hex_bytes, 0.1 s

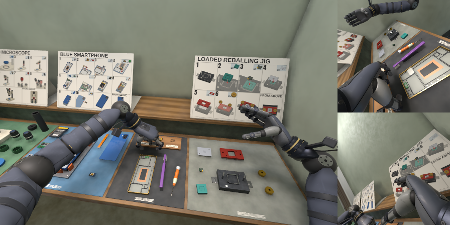R 270 318 419, -96 6 27, 22 -42 88, 96, tips 15 -12 123, 21 106 124, 4 106 125, -13 107 122, -28 104 102. L -83 510 465, 1 100 2, -99 1 12, 37, tips 15 -10 118, 16 -79 110, 6 -43 74, -10 -40 66, -21 -39 60. Base. Camera 1326, 0 56 83, 100 0 0

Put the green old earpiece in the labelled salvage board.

80080080080080080000080080080080080080080080080080080080080080080082F810861800800800C248107C180480583B803800800800800800800800800800800800800
